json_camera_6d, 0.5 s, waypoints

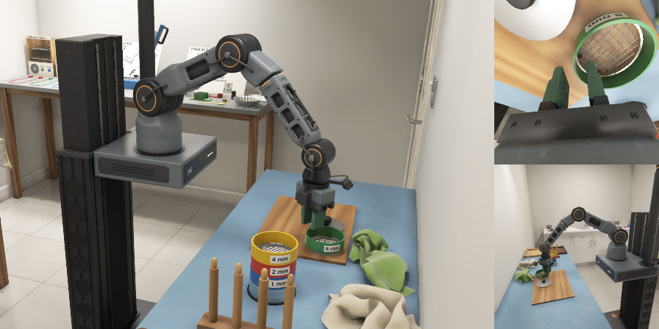R 175 151 1367, -4 94 33, 58 29 -76, 27. Base. Camera 656, 4 -94 -33
{"arm": {"position": [0.175, 0.151, 1.367], "rotation": [0.813, -0.160, 0.560, 0.581, 0.288, -0.761], "gripper": 0.027}, "base": [0.000, 0.000, 0.000]}

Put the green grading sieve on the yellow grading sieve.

{"arm": {"position": [0.176, 0.177, 1.377], "rotation": [0.813, -0.161, 0.560, 0.582, 0.288, -0.761], "gripper": 0.000}, "base": [0.000, 0.000, 0.000]}
